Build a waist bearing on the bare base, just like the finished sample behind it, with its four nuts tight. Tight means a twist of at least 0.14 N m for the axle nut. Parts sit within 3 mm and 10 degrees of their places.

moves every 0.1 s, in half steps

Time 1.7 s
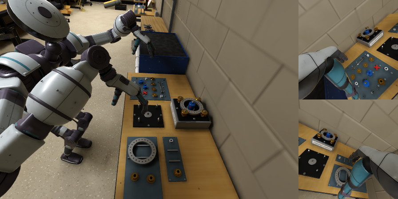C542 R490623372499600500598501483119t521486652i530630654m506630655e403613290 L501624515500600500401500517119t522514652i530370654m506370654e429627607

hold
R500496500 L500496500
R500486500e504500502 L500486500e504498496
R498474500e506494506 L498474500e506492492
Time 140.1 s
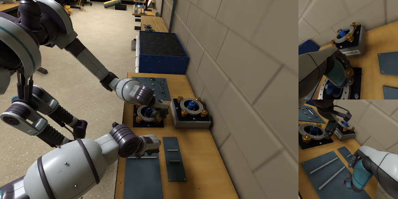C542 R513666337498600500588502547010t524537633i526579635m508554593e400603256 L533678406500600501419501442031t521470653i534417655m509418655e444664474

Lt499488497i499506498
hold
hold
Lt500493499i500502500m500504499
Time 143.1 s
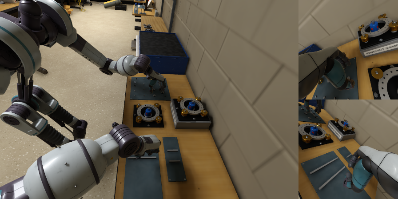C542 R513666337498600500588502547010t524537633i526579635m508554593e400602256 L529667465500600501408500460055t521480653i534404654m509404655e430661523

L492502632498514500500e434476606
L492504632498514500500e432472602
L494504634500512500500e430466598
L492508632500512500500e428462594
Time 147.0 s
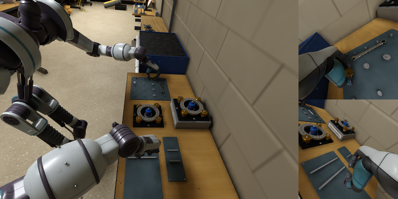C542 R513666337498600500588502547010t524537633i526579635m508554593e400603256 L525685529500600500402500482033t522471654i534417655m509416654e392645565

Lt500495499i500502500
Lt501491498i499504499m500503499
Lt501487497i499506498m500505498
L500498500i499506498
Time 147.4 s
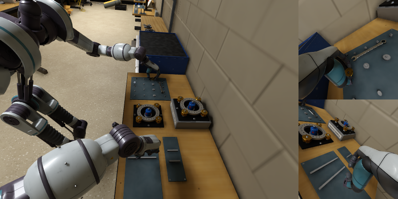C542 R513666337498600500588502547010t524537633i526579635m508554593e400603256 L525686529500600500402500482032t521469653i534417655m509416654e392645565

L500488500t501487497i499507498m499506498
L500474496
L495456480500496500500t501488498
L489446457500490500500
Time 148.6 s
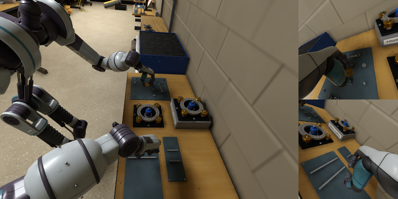C542 R513666337498600500588502547010t524537633i526579635m508554593e400603256 L512669479501600500418501443031t521469653i534417654m508417654e411663537

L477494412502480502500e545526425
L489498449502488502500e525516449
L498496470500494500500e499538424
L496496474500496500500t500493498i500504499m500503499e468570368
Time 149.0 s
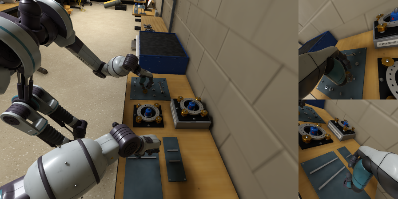C542 R513666337498600500588502547010t524537633i526579635m508554593e400602256 L510668469501600500423501437015t522458651i533424653m508422652e416669522

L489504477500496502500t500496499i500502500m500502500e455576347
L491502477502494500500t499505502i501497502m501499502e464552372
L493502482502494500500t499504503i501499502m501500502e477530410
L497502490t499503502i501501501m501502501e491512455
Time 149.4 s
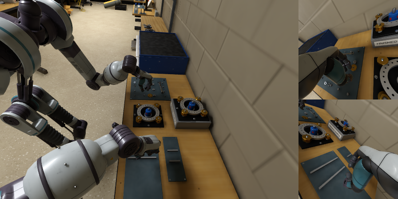C542 R513666336498600500589502547010t524537633i526579635m508554593e400603256 L508668464500600500425500434018t521460653i534423655m509422654e409681496

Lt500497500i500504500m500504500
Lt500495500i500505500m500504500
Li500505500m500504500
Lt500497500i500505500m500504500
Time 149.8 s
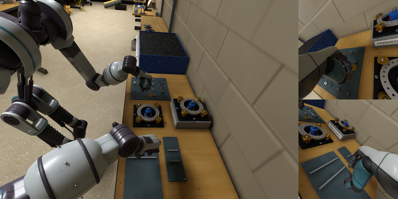C542 R513666337498600500588502547010t524537633i526579635m508554593e400603256 L508668464500600500425500434008t522456653i534428655m509427654e409681495

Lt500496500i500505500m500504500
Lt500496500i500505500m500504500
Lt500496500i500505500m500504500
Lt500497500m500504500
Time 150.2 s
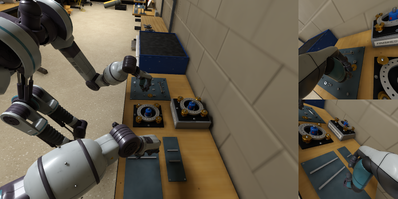C542 R513666337498600500588502547010t524537633i526579635m508554593e400603256 L508668464500600500425500434000t522452653i534434655m509432654e409681495

Lt499503501i500494502m499505498
Lt499522504i502474505m498514484
Lt499544503i493452503m498518461
Lt501545501i491450498m498510449
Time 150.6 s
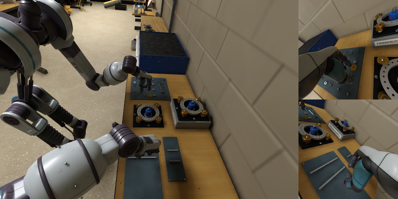C542 R513666337498600500588502547010t524537633i526579635m508554593e400603256 L508668464500600500425500434035t521480658i532400660m506450626e409681495

Lt501540495i491463494m501500458
Lt501526495i493479494m502497480
Li495489496m502499495
Lm501498497
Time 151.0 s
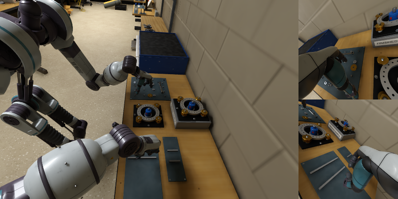C542 R513666337498600500588502547010t524537633i526579635m508554593e400603256 L508668464500600500425500434081t522513652i523375654m508448596e409681495

hold
L500500500500502500500t499493501i499503500m500498497
L502500502500508500500t499489502i499507501
L506502504500518500500t500487501i500509500
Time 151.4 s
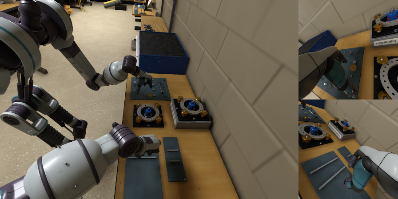C542 R513666337498600500588502547010t524537633i526579635m508554593e400603256 L508668465500600501423500437071t521506653i521383656m509445593e409681495

L510504507500534500500t500489500i500507499
L513508509500550500500t500489500
L519512513500568500500t500490500i500505499
L523516515498580500500t500491499i500507500e480476599
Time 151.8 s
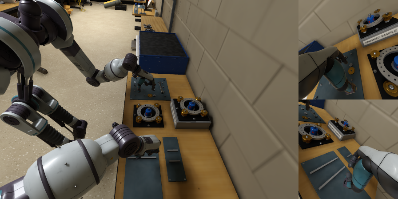C542 R513666337498600500588502547010t524537633i526579635m508554593e400603256 L511670466499600502404500471054t521493653i522390655m509445593e406679506

L525516516498584500500t501490493i500509496
L525518518496586500500t502489487i501510491
L525518516496586500500t502490483i502510485
L525520516496586500500t501495489i502509484
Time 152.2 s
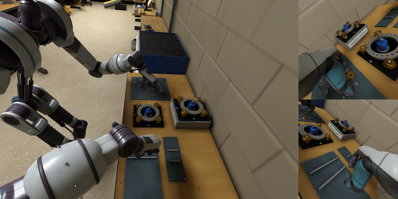C542 R513666337498600500588502547010t524537633i526579635m508554593e400603256 L516674469499600502405498531033t524479639i523404643m509445593e405672526

L525518516496582500500t501495492i501504492
L523518515496574500500i501504495
L517520513496560500500t501495497i500500502m500500499
L512524509496542500500t500500499i501501498m500501500
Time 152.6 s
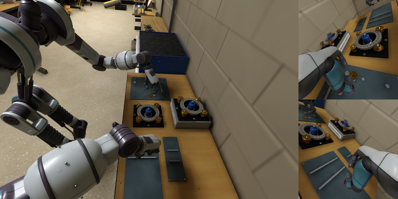C542 R513666337498600500588502547010t524537633i526579635m508554593e400603256 L520678472500600502430499572027t525474633i524408637m509445592e410663538

L506522504496522500500t499502502i500500499m500501500
L502518500498508500500t499500502i500503498m500500498
L500510500t500500499i500500499m500499500
Lt500499499i500502499
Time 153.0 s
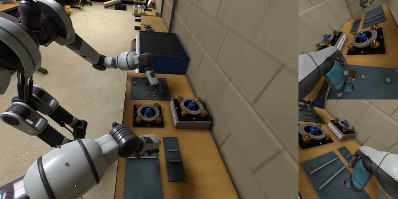C542 R513666337498600500588502547010t524537633i526579635m508554593e400603256 L521681472500600501435500576027t524475634i525409635m509445592e411662539

Li500499500
Lm500500501
L500502500t500500499
L500510500
L500520500
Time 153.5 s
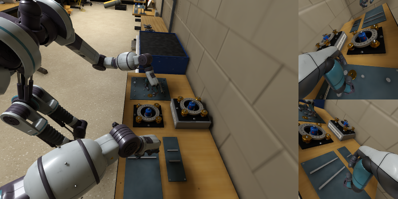C542 R513666337498600500588502547010t524537633i526579635m508554593e400603256 L521683472500600501435499576027t524474633i525409635m509445593e410662539

L500530500
L502534500
L500530500
L500522500
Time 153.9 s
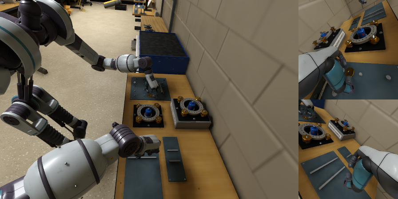C542 R513666337498600500588502547010t524537633i526579635m508554593e400603256 L521689473500600501435499576027t524474633i525409635m509445593e408663538

L500514500
L500508500
L500504500
hold
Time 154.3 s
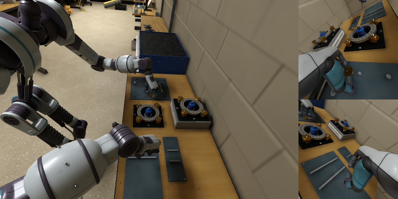C542 R513666337498600500588502547010t524537633i526579635m508554593e400603256 L521691473500600501435500576027t524474633i525409635m509445593e408664538

hold
Li500501500
Lt500497501i500504500
Lt500496500i500505500
Li501505500
Lt500496500i500505500
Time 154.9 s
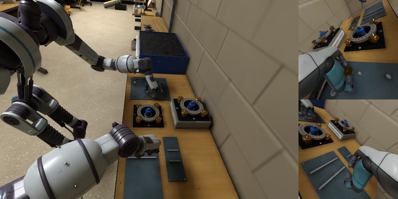C542 R513666337498600500588502547010t524537633i526579635m508554593e400603256 L521691473500600501435500576021t524471633i525413635m509445593e408664538

Li500505500
Li500505500
Lt500502500i500501500
Lt501498499i501503499m500500498
Lt501495497i501505497m500501496
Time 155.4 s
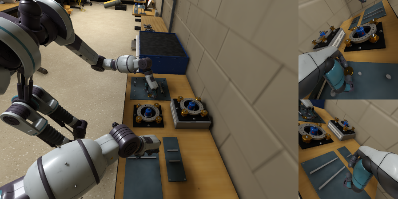C542 R513666337498600500588502547010t524537633i526579635m508554593e400603256 L521690473500600501435500576019t524471633i526417635m509445593e408664538

Lt501495498
L500492500t500493498i501508497m500500496
L500478500i502510497m500500496
L496458492500490500500t500493498m500500496
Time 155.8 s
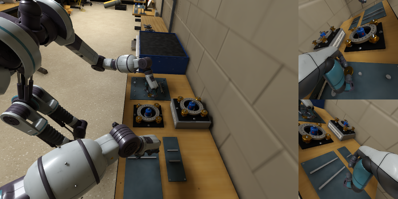C542 R513666337498600500588502547010t524537633i526579635m508554593e400603256 L521689473500600501435499576018t524469634i526417635m509446588e408663538

L487440479500476500500t500492497m500500496e503508486
L474440458500454502500e492526463
L462456438500428502500m500500496e480548433
L455472421502412500500e476564400
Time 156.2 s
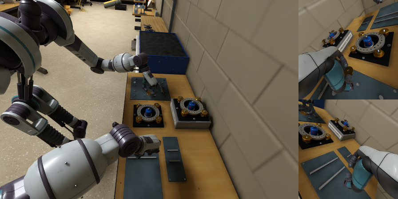C542 R513666337498600500588502547010t524537633i526579635m508554593e400603256 L517678465499600500415499552017t524469634i526417636m509446583e407668531

L453478417502406500500m500500496
L455478417502404498500
L453482417502404500500
L455484421504408500500m500498499
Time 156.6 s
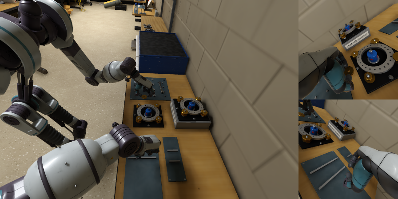C542 R513666337498600500588502547010t524537633i526579635m508554593e400603256 L507674449500600499401499488017t524469634i526417636m509446579e404681504

L456490425504416500500
L465502442504436500500
L478514461504458502500
L491522483504480502500
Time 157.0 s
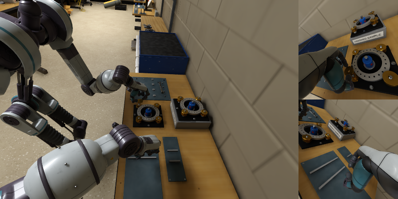C542 R513666336498600500588502547010t524537633i526579635m508554593e400603256 L500673437500600499417500444018t524469634i526417636m509444579e404684480

L496522494
L498516498502498502500
L500506500
hold
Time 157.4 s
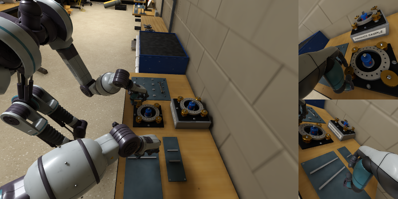C542 R513666337498600500588502547010t524537633i526579635m508554593e400603256 L500676436499600500419500441018t524469634i526417636m509444579e403685479

hold
L500500500500502498500e500498508
L498502502498502496500e491502513
L496502504496502492500e481504515
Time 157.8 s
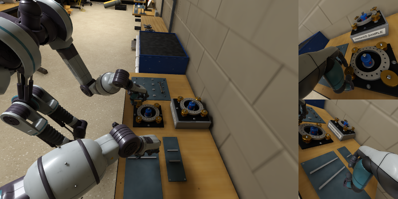C542 R513666337498600500588502547010t524537633i526579635m508554593e400603256 L500676436501600500419501442018t524469634i526417636m509444579e402685480

L496506504496500494500
L498508502
L500510500
L500510500
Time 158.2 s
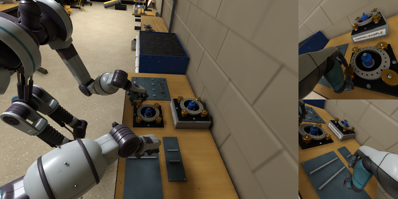C542 R513666337498600500588502547010t524537633i526579635m508554593e400603256 L499678436503600499419502442018t524469634i526417636m509444579e399685482

L500512500
L500512500
L500510500
L500506500
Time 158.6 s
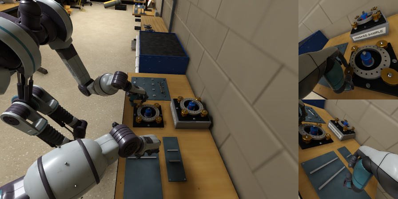C542 R513666337498600500588502547010t524537633i526579635m508554593e400603256 L499680436503600499419502442018t524469634i526417636m509444579e398686482

L500504500
hold
hold
Lt501496498i500505498
